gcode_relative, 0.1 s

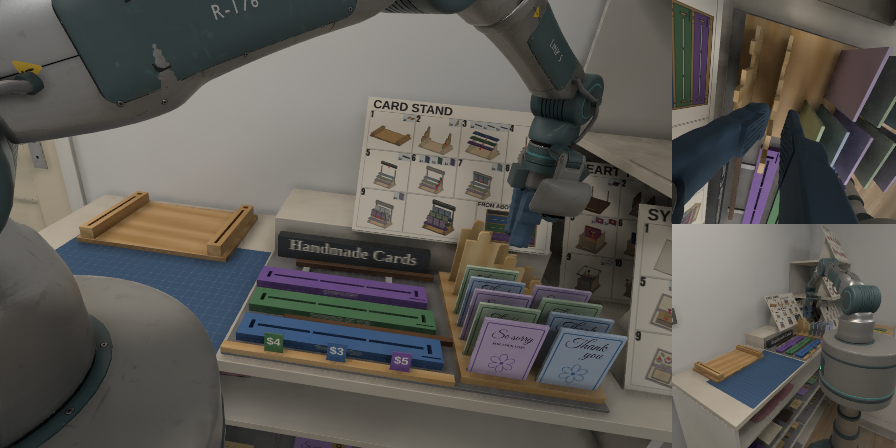R 288 -688 169, -1 1 -100, -92 39 1, 16. Base. Camera -216 -193 478, 86 -25 -45, -24 -97 8

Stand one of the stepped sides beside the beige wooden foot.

G91 G1 X0.1 Y-0.8 Z-4.5
